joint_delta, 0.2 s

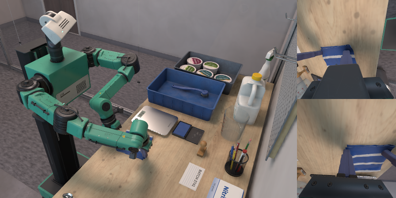R joints 88 15 -104 36 -63 75 107, 577 -45 918, -2 28 -96, -100 -1 2, 0. L joints 96 13 -109 113 65 -77 16, 448 -54 918, 39 0 -92, -92 0 -39, 0. Torso joints 759. Camera 936 -700 1807, -38 71 -60, 87 49 3

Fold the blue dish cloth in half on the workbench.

R509493505468506515478516 L499499499498502500499500
